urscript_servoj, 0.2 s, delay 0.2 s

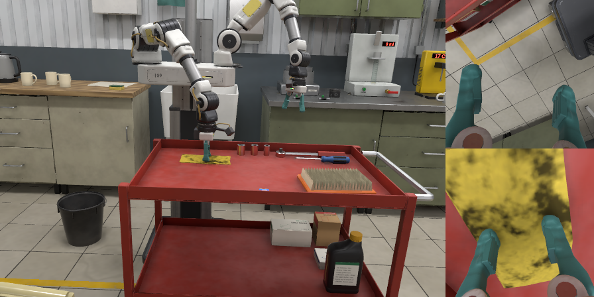R joints -28 77 14 66 -23 38 -40, 452 116 841, 1 0 -100, 100 -3 1, 44. L joints 91 34 30 127 -25 27 -88, 222 451 981, 7 -7 -99, -71 -71 0, 72. Torso joints 783. Camera 1720 195 1252, -96 -2 -29, -3 100 3
servoj([-0.4871, 1.3513, 0.2482, 1.1576, -0.3947, 0.6689, -0.6897]) # right
rq_move(100) # right
servoj([1.5917, 0.5979, 0.5245, 2.2135, -0.4303, 0.4657, -1.5363]) # left
rq_move(0) # left
set_torso([0.783])

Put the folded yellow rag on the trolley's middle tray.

servoj([-0.4840, 1.3721, 0.2508, 1.1229, -0.3930, 0.6873, -0.7020]) # right
rq_move(136) # right
servoj([1.5907, 0.5968, 0.5252, 2.2134, -0.4297, 0.4670, -1.5353]) # left
